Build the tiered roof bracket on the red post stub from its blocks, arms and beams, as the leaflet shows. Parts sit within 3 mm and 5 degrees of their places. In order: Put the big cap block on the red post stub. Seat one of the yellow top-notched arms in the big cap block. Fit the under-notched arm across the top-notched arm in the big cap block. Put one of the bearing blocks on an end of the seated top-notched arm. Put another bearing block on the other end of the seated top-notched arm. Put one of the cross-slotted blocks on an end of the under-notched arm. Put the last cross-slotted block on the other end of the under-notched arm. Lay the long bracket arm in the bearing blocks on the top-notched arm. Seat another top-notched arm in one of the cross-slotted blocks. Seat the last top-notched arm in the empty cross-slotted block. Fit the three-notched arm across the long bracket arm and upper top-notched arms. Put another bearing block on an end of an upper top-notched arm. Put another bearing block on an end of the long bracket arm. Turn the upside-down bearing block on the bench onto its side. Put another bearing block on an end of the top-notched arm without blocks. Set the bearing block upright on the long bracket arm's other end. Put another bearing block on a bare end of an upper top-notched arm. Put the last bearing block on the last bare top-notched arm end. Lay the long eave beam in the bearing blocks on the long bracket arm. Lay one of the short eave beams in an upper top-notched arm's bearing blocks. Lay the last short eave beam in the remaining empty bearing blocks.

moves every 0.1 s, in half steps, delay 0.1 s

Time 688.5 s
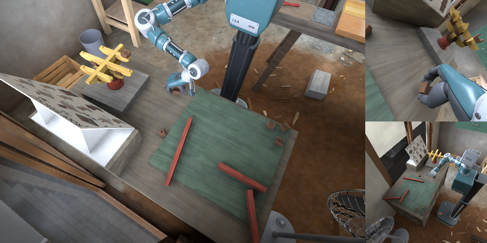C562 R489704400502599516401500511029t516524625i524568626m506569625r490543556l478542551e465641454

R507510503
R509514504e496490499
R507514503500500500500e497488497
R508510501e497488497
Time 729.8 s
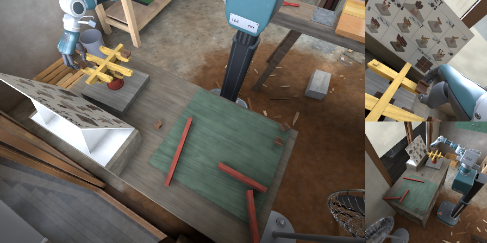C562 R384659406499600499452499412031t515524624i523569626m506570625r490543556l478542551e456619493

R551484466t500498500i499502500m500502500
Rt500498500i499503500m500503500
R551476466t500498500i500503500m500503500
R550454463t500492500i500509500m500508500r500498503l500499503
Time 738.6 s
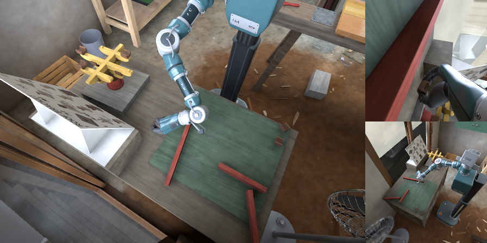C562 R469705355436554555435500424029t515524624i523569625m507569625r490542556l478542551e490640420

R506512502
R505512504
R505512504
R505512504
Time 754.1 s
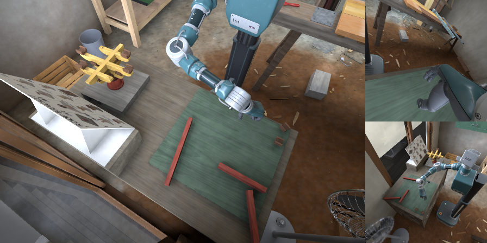C562 R573696359500600500598500521055t515512624i524582626m507582625r490540566l479539560e502645414

B500515527
B500525545
B499532556
B497537562
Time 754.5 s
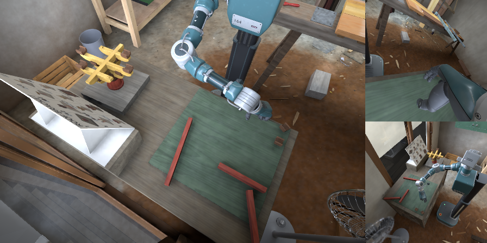C562 R587694357501600499595499530055t515512624i524582626m507582625r490540566l479539560e517645400

B496535565
B497527553
B499515531
R481490523
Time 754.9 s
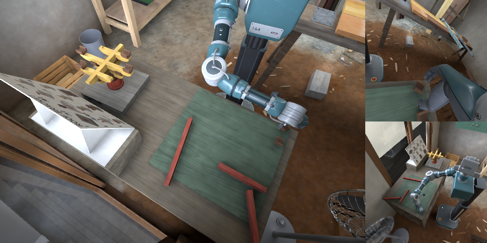C562 R623697348499600502589500545055t515512624i524582626m507582625r490540566l479539560e539645385

hold
hold
hold
R521508491
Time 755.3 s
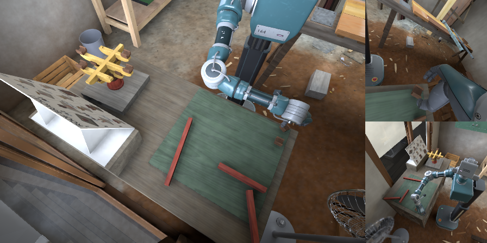C562 R617695353501600499589499545055t515512624i524582626m507582625r490540566l479539560e535645386

hold
hold
hold
hold
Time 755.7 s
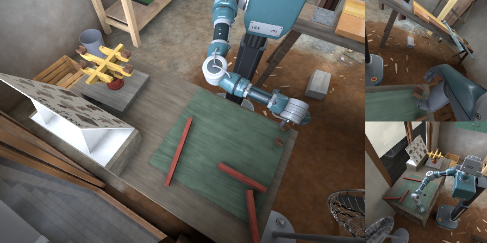C562 R619696350500600500589500546055t515512624i524582626m507582625r490540566l479539560e540645385

hold
R492494516 B500499499
R493496512e482494502
hold
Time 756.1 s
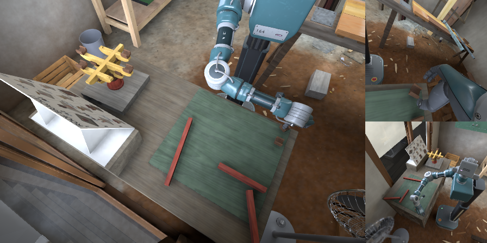C562 R620696350500600500589500546055t515512624i524582626m507582625r490540566l479539560e536644385

hold
hold
hold
hold
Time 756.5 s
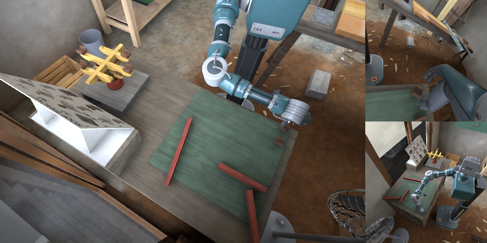C562 R619696351500600500589500546055t515512624i524582626m507582625r490540566l479539560e538644385

hold
hold
hold
R500520506497500501500
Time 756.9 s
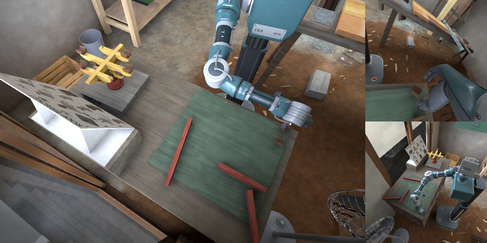C562 R619696350500600500589500546055t515512624i524582626m507582625r490540566l479539560e537644385

R502544505
R504554501499498502500
R505548498
R503530499499500502500
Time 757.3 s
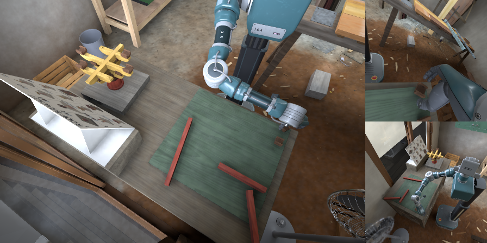C562 R619704350500600499589500546055t515512624i524582626m507582625r490540566l479539560e539649386

hold
hold
hold
R503500503t500506500i500494500m500494500
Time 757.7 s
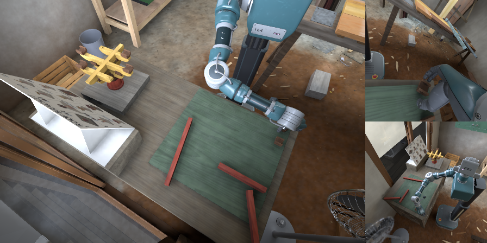C562 R619706350500600499589501546055t515512624i524582626m507582625r490540566l479539560e539649387

Rt500512500i500489500m500489500
Rt500512500i500488500m500488500
Rt500511500i500488500m500488500
Rt500508500i500494500m500494500
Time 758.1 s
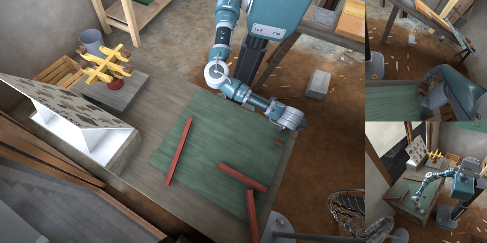C562 R619706350500600499589501546031t515523624i524569626m507569626r490540566l479539560e539649386

Rt500500499i499498499m500499499
Rt501505498i499497498m499498498r500500499l500500499
Rt501510497i499495498m499496497r500500497l500500497
R504488501t501512498m499495499l501500497
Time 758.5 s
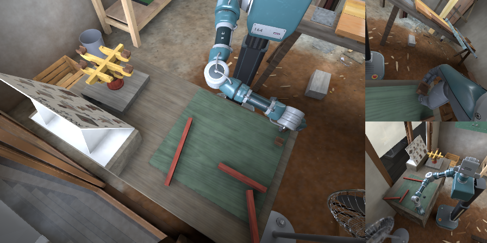C562 R619706350500600499589501546031t515522624i524568625m506568625r490540565l479539559e539649386

R504462500t501512498i499494499m500495499r500500497
R497448501499504502500r500500497l501501497e471476498
R481454506499508502500e451478505
R450462513500518500500r500500497l500500498e418486520
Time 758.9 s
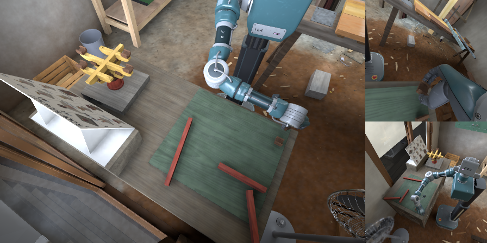C562 R618698350499600499590501545030t515524624i523568625m506568625r491540561l479540555e535644385

R415460521500532500500r499500497l500500498
R390458525502540501500
R382458528502544501500
R382462528501544503500i500494499r500501498l500501498e373482587
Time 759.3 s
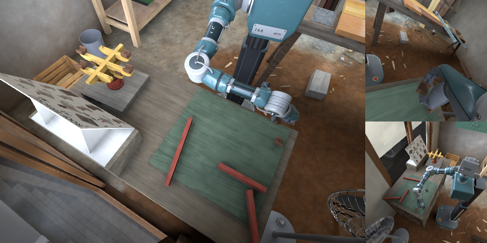C562 R598689354500600499598500522030t515524624i523568625m506568625r490540558l479540553e509641396

R384464525501544503500e382476597
R383464522501544503500e393480607
R381466521502546501500t500511498r500502499l500501499e402480619
R379464521502546501500e415476624
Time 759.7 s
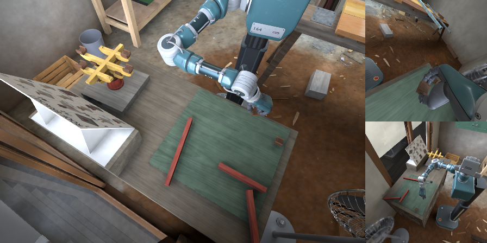C562 R571681360500600499599500488030t515524624i524568626m506568625r490541557l478541551e487634416

R380464523501544503500e430474623
R381464526503544503500e443472624
R383466526502544501500e456474622
R383468526502546501500e467474622
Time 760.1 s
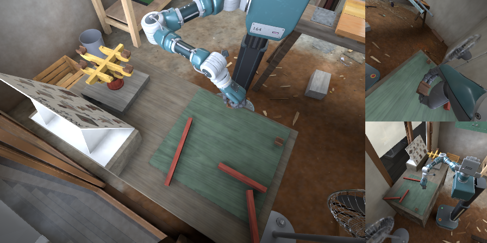C562 R544672365500600500590500456030t514524624i524568626m506568625r490543556l478542551e474626442

R379470527501546503500
R378472524501546503500
R379474521504544501500
R380474519504544501500
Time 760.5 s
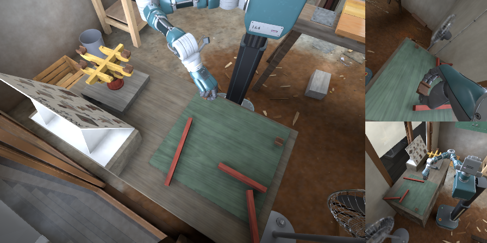C562 R512665372500600500567500425030t514524624i524568626m506568625r490543556l478542551e471620465

R381474521502546501500
R381476526502546501500
R381476526502546501500
R379476525501546503500
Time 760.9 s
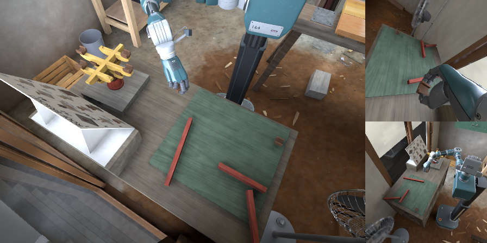C562 R488660376500600500541500409030t514524624i524568626m506568625r490543556l478542551e473616481

R377472526499546502500
R377472526500546500500
R378474524502546501500
R380478523502546501500
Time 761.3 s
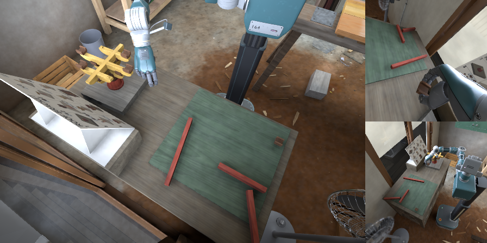C562 R460654382501600500508500400030t514524624i524568626m506568625r490543556l478542551e475613488

R379478525500546500500t502511497
R384480525499546502500
R389482522501544503500
R408490517501536503500
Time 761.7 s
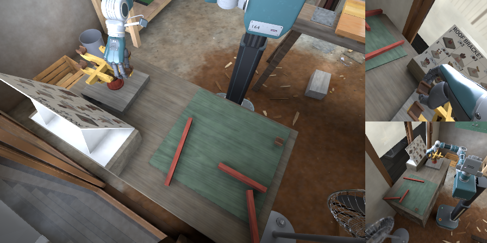C562 R433650388501600500473500404030t515524624i524568626m506568625r490543556l478542551e475613488

R440500507501524503500
R477512500501512503500
R507524492
R522526487
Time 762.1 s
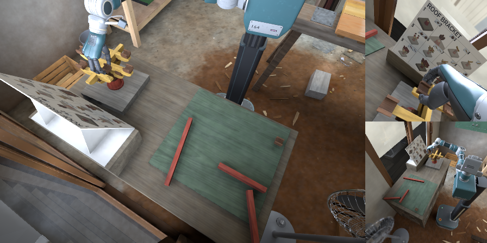C562 R417652391501600500455501411030t515524624i524568626m506568625r490543556l478542551e474614486

R527518485
R529508485
hold
hold
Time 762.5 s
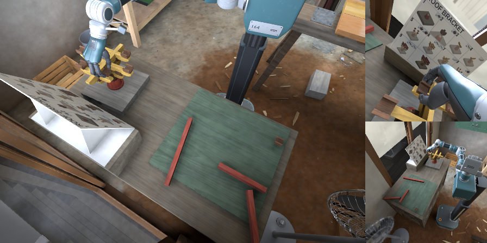C562 R416656391500600500455500411030t515524624i524568626m506568625r490543556l478542551e474614486

R533496487
hold
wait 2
R534496485497490501500
R536498484497488501500
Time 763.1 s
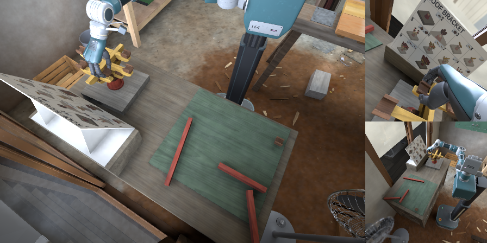C562 R417656391500600500455500411030t515524624i524568626m506568625r490543556l478542551e474614486

R534502485
R534504485
hold
hold
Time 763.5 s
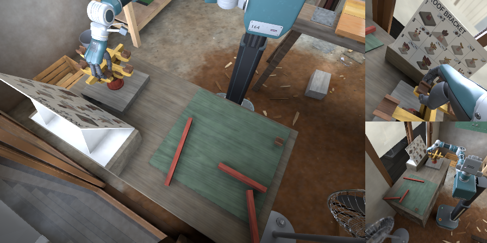C562 R417657390500600499456499410030t515524624i524568626m506568625r490543556l478542551e474614487

hold
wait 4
R530500488
R530504490
R530506490
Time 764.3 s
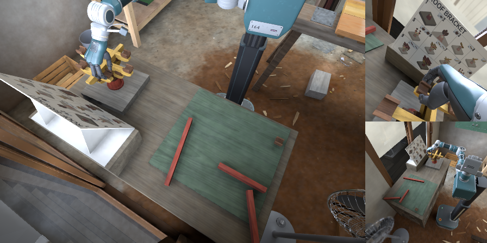C562 R417658390500600499456499410030t515524624i524568626m506568625r490543556l478542551e474614487

R530506488
hold
R533500487
hold
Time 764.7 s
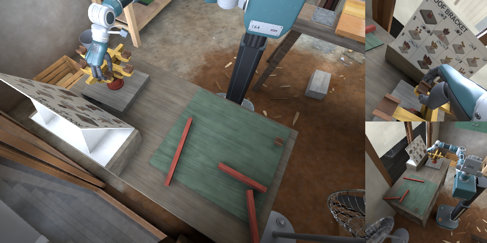C562 R417659390500600499456499410029t515524624i524568626m506568625r490543556l478542551e474614487

hold
hold
hold
R531490486
R531486486
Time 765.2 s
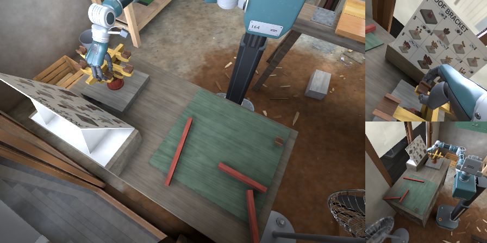C562 R417659391500600499456499410030t515524624i524568626m506568625r490543556l478542551e474614487

R533486487
R533488487t500510498i499493498
R533490487
hold
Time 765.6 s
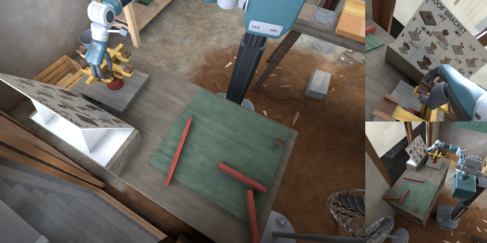C562 R417657390500600499456499410029t515524624i524568625m506568625r490543556l478542551e474614487

hold
R531496486
hold
hold
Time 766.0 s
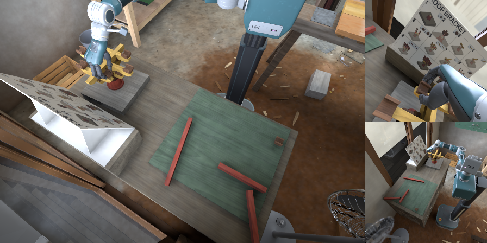C562 R417657390500600499456499410029t514523624i524568625m506568625r490543556l478542551e474614486

hold
R530498490501494503500
R530500490503498503500
R530502490503496503500
R530502488
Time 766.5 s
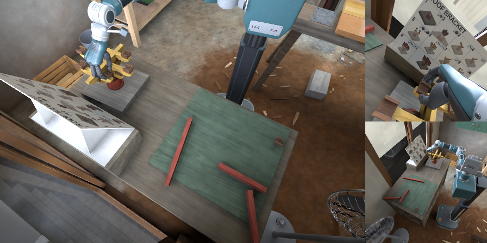C562 R417658390499600500454500411029t514523624i524568625m506568625r490543556l478542551e474614486

R530504488
R530504488
Rt502511498i499494499
R530498490
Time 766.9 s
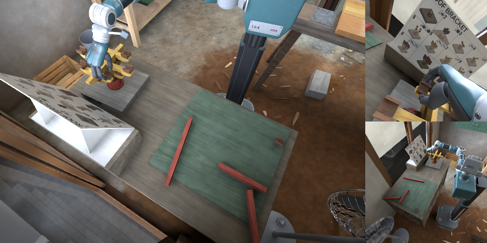C562 R417659390499600501455500411029t514523624i524568625m506568625r490543556l478542551e474614486

hold
R530496488
hold
hold
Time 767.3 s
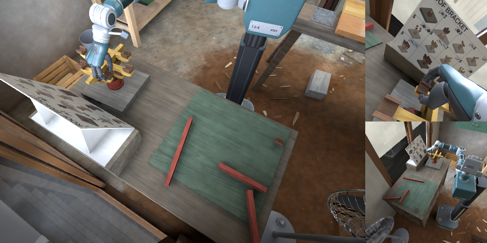C562 R417659390499600501455500411030t515523624i524568626m506568625r490543556l478542551e474614487

R531496486499492497500
R530496483
R529496485499490497500
R531496486
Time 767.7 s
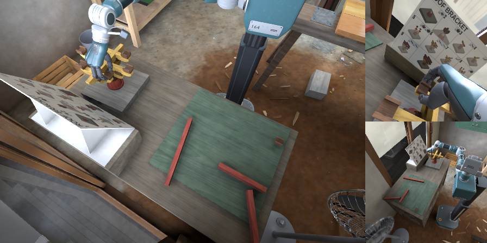C562 R417659390501600500455500411030t515523624i524568626m506568625r490543556l478542551e474614486

hold
hold
R533498487t501508499i499495499m500496499
Rt500503500i500498500m500499500
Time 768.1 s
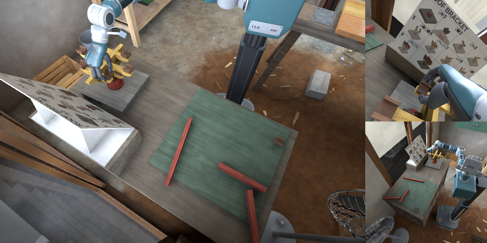C562 R417659390501600500455500411030t515523624i524568626m506568625r490543556l478542551e474614486

Rt500499500i500501500m500501500
Ri500501500m500502500
R532494489t500498500i500502500m500502500
R532488489t500498500i500503500m500503500
